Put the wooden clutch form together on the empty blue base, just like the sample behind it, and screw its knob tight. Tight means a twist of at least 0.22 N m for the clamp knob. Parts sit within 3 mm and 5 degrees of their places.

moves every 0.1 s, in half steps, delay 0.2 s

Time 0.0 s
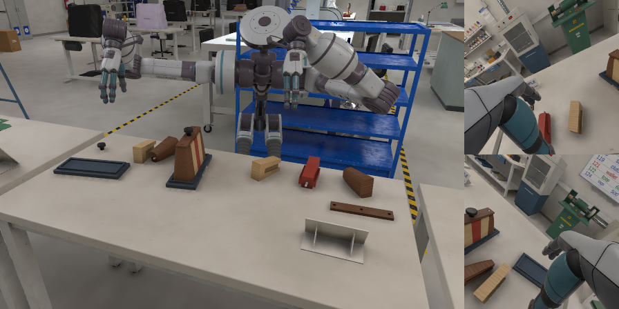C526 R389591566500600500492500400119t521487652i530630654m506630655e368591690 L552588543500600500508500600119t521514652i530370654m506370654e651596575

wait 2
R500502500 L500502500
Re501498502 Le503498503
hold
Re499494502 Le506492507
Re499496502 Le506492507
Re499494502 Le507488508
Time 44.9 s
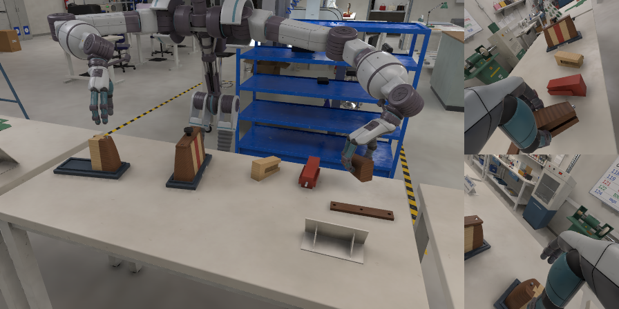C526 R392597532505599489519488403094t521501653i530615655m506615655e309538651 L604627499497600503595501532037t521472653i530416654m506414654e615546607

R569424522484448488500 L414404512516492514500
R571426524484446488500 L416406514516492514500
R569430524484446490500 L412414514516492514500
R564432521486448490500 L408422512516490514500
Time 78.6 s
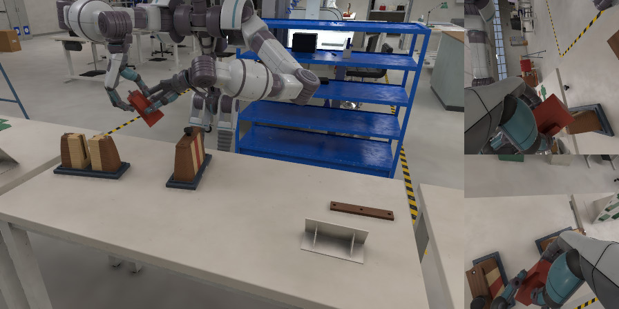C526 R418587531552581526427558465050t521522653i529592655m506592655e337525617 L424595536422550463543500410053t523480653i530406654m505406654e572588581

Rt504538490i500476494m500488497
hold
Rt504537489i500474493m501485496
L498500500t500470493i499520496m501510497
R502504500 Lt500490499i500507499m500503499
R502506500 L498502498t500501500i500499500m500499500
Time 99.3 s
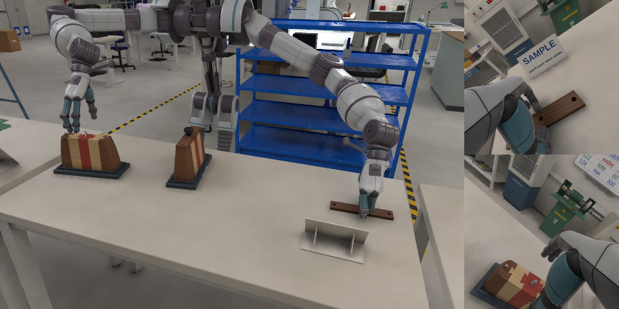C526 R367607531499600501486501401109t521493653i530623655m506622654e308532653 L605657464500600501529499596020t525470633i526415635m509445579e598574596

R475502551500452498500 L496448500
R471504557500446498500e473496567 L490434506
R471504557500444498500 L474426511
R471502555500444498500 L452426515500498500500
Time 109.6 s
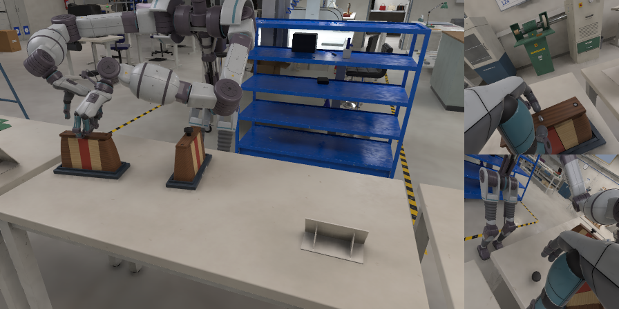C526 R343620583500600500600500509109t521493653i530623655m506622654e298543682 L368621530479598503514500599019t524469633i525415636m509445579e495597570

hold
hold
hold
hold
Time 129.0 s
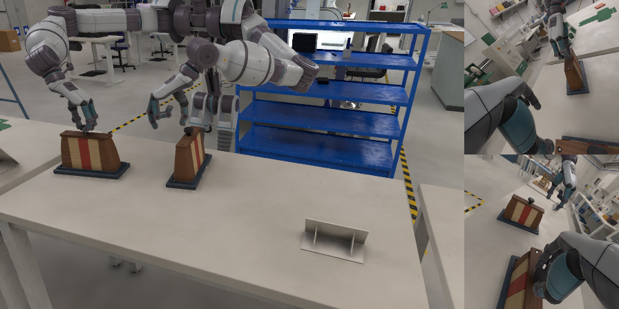C526 R367611530499600501581501441025t521535653i534581654m509580654e312530646 L449599506500600500594500535046t521487652i522397653m509446592e567573571

R502502502498560498500e498432516
R502502502498554500500
R502500502498550500500
R502502502500548500500e516446494
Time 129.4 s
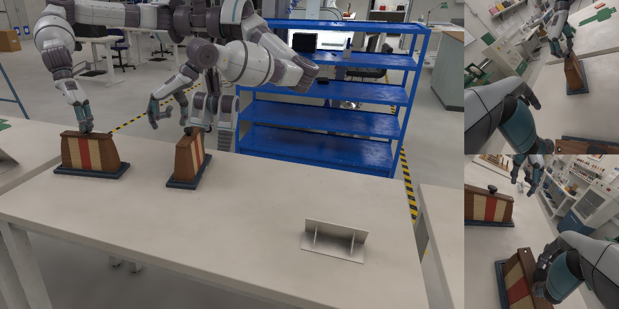C526 R367611530500600500549500413025t521535653i534581654m508580654e311517650 L449599506500600500594500535046t521487652i522397653m509446592e567573571

R502502500500546502500e506478496
R502502500500548502500e500502498
R502502502500554502500
R502502500500560502500
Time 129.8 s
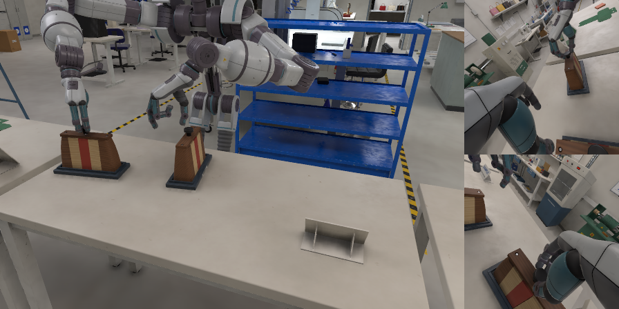C526 R367611531501600501518500402025t521535653i534581654m508580654e313511649 L449600507500600500594500535046t521487652i522397653m509446592e567573571

R502502498498562502500
R502502500500572502500e519504466
R504502500500586502500e535500447
R504502498500600502500e548498431
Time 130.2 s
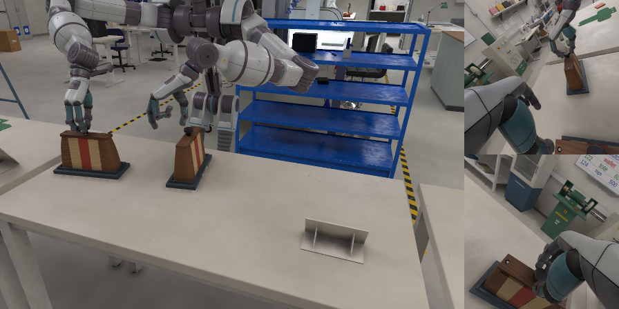C526 R367611531501600500473500404025t521535653i534581654m508579654e314513646 L449599506500600500594500535046t521487652i522397653m509446592e567573571

R502502498500606502500e560500419
R502502500502608502500e568506412
R502502500504608504500e572512412
R500500498504610504500t503526492i497487496e574520416
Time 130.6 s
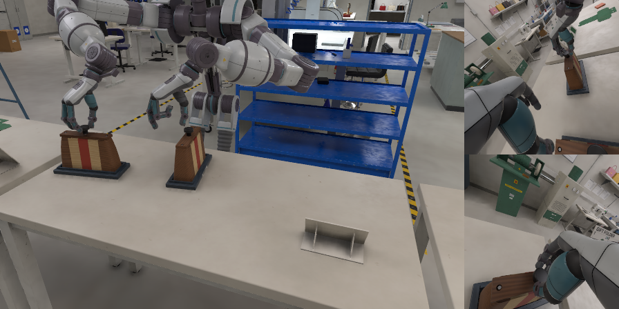C526 R367611531502600499416501446025t521535653i534581654m508579654e324513632 L449599506500600500594500535046t521487652i522397653m509446592e567573571

R500502500504610502500e572528424
R502500500502594502500e561530441
R502502500502572502500e547526457
R502502502504544502500e529518471
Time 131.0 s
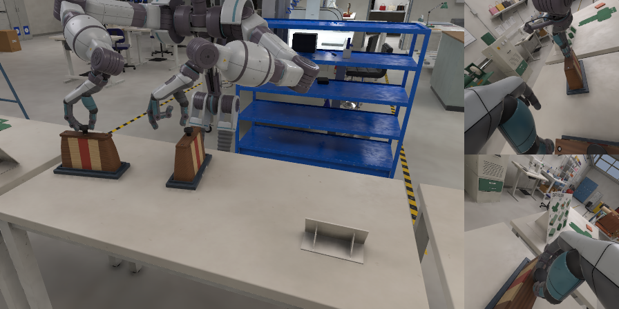C526 R367611531501600499401501516025t521535653i533581654m508579654e337518618 L449599506500600500594500535046t521487652i522397653m509446592e567572571

hold
R500502500502504502500
hold
Rt502525492i498488496m500488495
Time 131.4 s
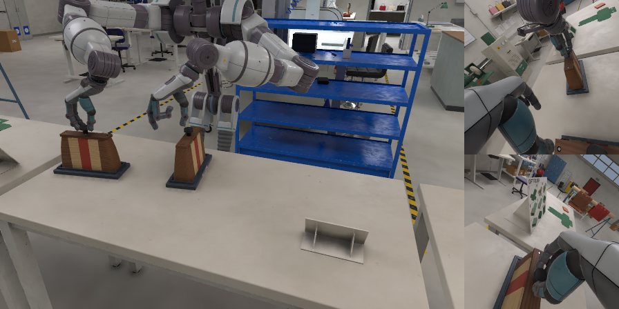C526 R367611531500600500406500535025t521535653i533581654m508579654e341520615 L449599506500600500594500535046t521487652i522397653m509446592e567573571

R498502500500496500500t501512497i499494499m500494498
R498502500500492500500t500499500i500500501m500499500
R498502500500478500500i500501500m500501500
R500502500500462500500
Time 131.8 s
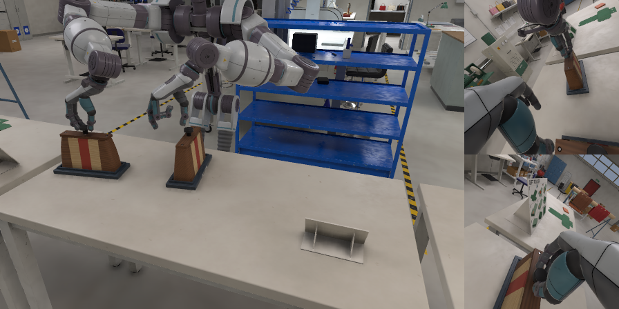C526 R367611531500600500405500533026t522533653i533581655m508579655e340520615 L449599506500600500594500535046t521487652i522397653m509446592e567573571

R498502500500438500500t499500500i500501500m500502500e467478533
R498502500500412500500t500499500i500501500m500502500e449470551
R498500500500394498500t499495500i500505500m500506500e436470569
R498500502500386498500t499492500i500509500m500511500e426478582
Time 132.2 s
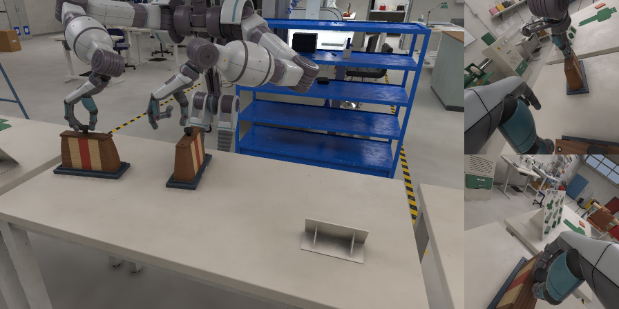C526 R367611530499600500400499492031t522532653i533583655m508582655e334516621 L449599506500600500594500535046t521487652i522397653m509446592e567573571

R498496502498384498500t500492500i500509500m501512500e424484590
R498502504498386498500t500495500i500505500m501507500e426496592
R500498500498390496500m501501500e436500587
R500496500498398496500e450500575
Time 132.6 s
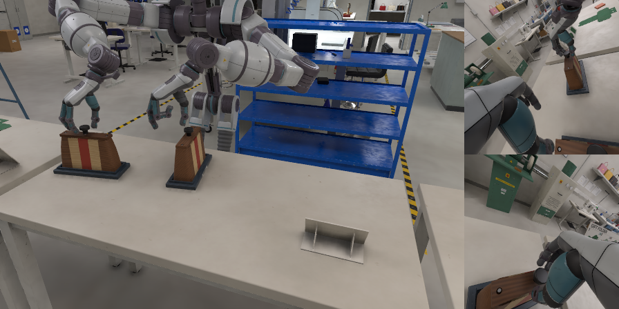C526 R367612531499600501436500423049t521524653i533592655m509593655e321513637 L449599506500600500594500535046t521487652i522397653m509446592e567573571

R500498500498408496500e469486555
R498500500498426496500e483482534
R498496498498442496500t500501500e490484520
R498502500500450496500e494496512
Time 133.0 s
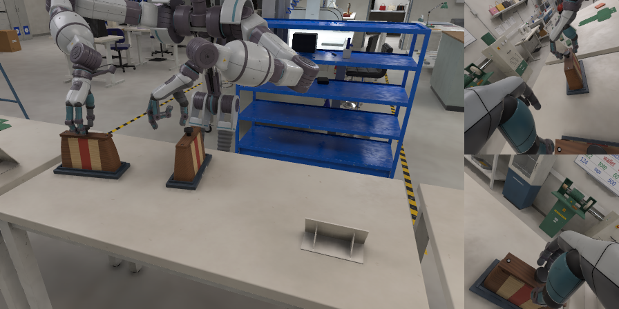C526 R367611531498600501496501400049t521523653i533592655m509592655e314510647 L449599506500600500594500535046t521487652i522397653m509446592e567573571

R498500498500452498500
R498494496498452498500e496504506
R500504500500452498500e492526502
R500502498500452498500e484550506
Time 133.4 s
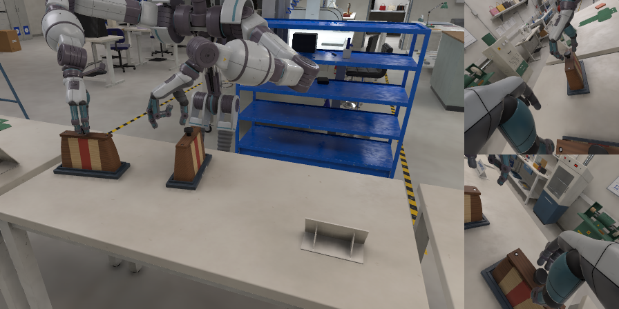C526 R367611531499600500531501405048t521524653i533592655m509592655e314509649 L449598506500600500594500535046t521487652i522397653m509446592e567572571

R500492496500454498500e484560508
R500500500502452498500e488568502
R500500500500444498500e494570494
R500500500500436498500e504570482
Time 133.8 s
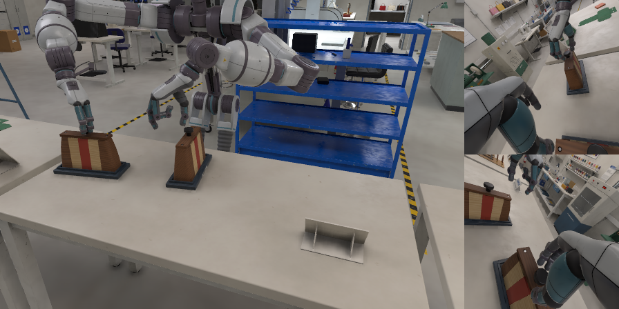C526 R367612531499600500560501420048t521524653i533592655m509592655e311520649 L449599506500600500594500535046t521487652i522397653m509446592e567573571

R498500500502430498500e515564468
R500498498502418498500e531552447
R502502498502406500500e548544425
R502502496502396500500e566534408
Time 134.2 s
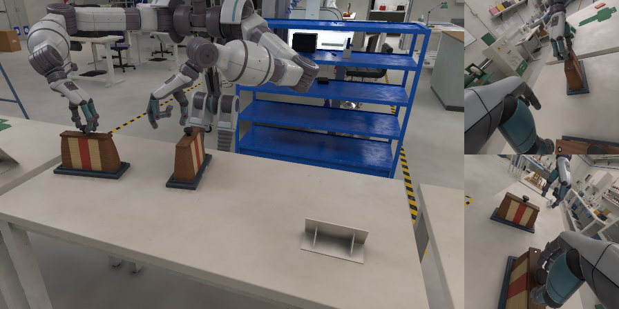C526 R367611531500600499591500459048t521524653i533592655m509592655e313533644 L449599506500600500594500535046t521487652i522397653m509446592e567572571

R502496494502392502500e582520398
R502498496504388502500e594512394
R504500500504386504500e598506398
R502500500504386504500e598498410
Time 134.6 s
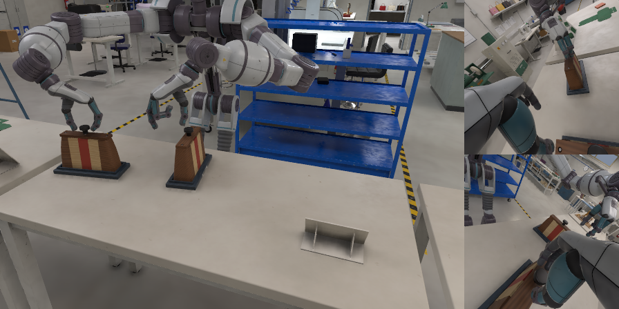C526 R367611531501600498595500532048t521524653i533592655m509592655e327538626 L449599506500600500594500535046t521487652i522397653m509446592e567572571

R500496498502386504500e590488424
R500498500502400504500e573484444
R502500502502424506500e549486463
R498496500502454506500
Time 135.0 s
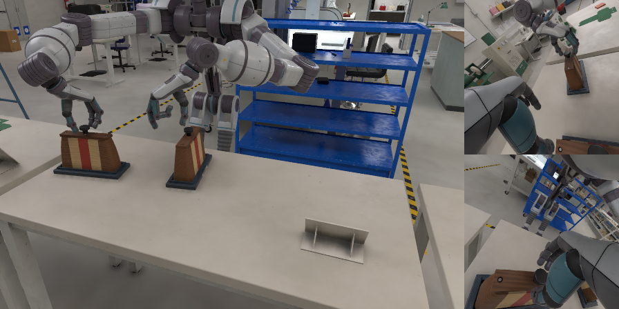C526 R367611531502600499552500586048t521524653i533592655m509592655e341538614 L449599506500600500594500535046t521487652i522397653m509446592e567572571

R498498500502478506500
hold
hold
hold
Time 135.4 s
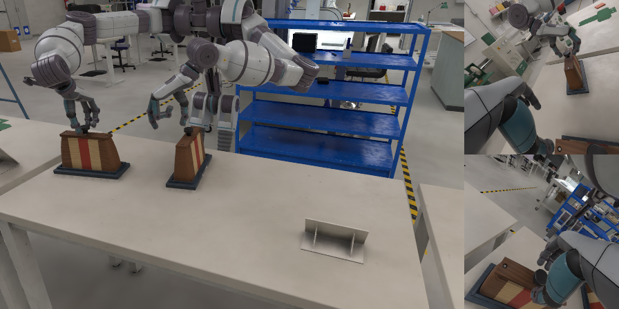C526 R367612531500600500525500597048t521524653i533592655m509592655e347536609 L449599506500600500594500535046t521487652i522397653m509446592e567573571

hold
R500498500500506500500t500502500i500498500m500498500
R500498500500514500500t500505500i500495500m500494500
R500500500500522500500t500509500i500491500m500491500
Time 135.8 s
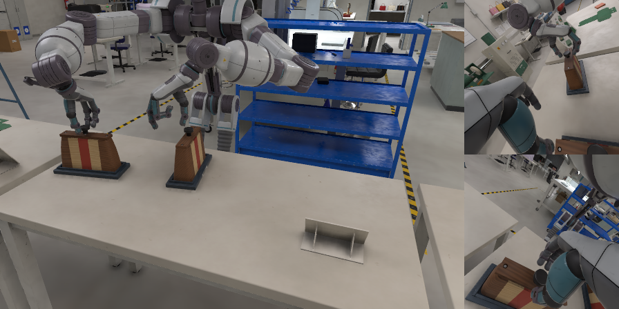C526 R367611531500600500526500597047t521524653i533592655m509592655e347536609 L449599506500600500594500535046t521487652i522397653m509446592e567572571

R500502500500528500500t500511500i500490500m500490500
R498500500500546500500t500511500i500489500m500489500e474504517
R498500500500566500500t500498500i500494500m500494500e459504529
R498502502498586498500t501501499i500499499m500499499e439508547
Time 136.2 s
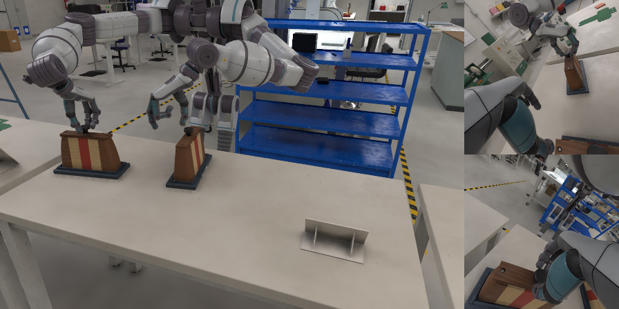C526 R367611531499600500546500589028t520532654i534582655m509581655e345537611 L449599506500600500594500535046t521487652i522397653m509446592e567573571

R498502502498600498500t503513496i499496498m499496497e423508568
R496500502498608498500t504525493i499492497m499492496e412502582
R498502504498610496500t504530491i498487496m499487495e408500592
R500502502498610496500e408492600
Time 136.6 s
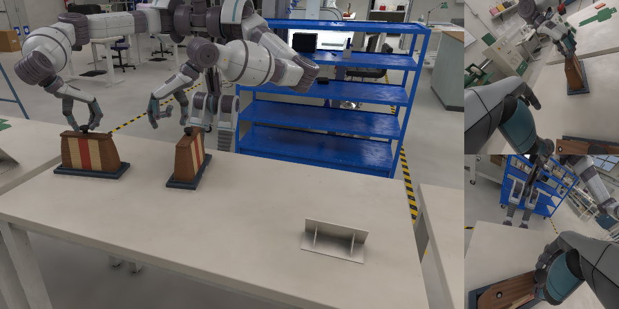C526 R367611531498600500591502542026t520533653i534580654m509580654e331538622 L449599506500600500594500535046t521487652i522397653m509446592e567572571

R500502504498608498500e418482600
R500502504498602498500e432476592
R500500504496596498500e446462581
R500502502496584496500e461454565
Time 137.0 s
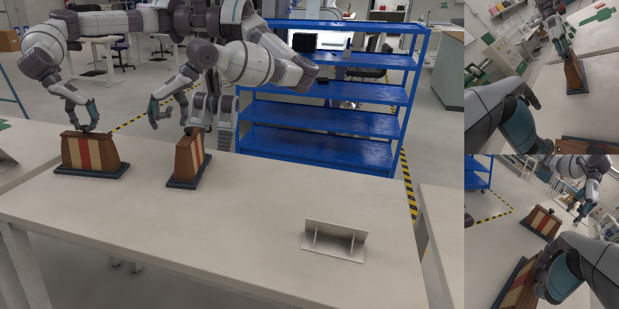C526 R367611531498600502595502468025t520534653i534580654m509580654e316534640 L449599506500600500594500535046t521487652i522397653m509446592e567573571

R502502504496572498500e475448547
R500500504496564498500e489440530
R502500502498560500500e500428516
R500500502498554500500e510422504
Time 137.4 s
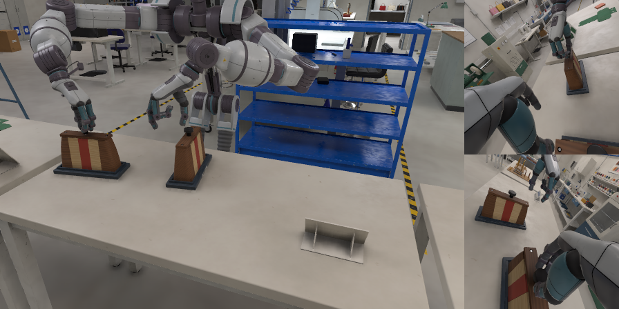C526 R367611531500600501569501428025t520534653i534580654m509580654e311526648 L449599506500600500594500535046t521487652i522397653m509446592e567573571

R502500502498548500500e518422494
R502500504498544500500e518438494
R502502504500544502500e510470496
R502502502502548502500e498508502
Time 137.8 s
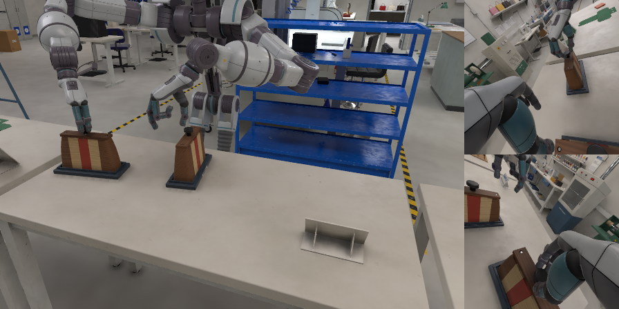C526 R367611531501600500535500406025t520535653i534580654m509580654e313509649 L449599506500600500594500535046t521487652i522397653m509446592e567573571

R500502502500556502500e490538502
R500502502500562502500e494534498
R500502500498566502500t506527492e506520484
R502500500500578502500e519508464
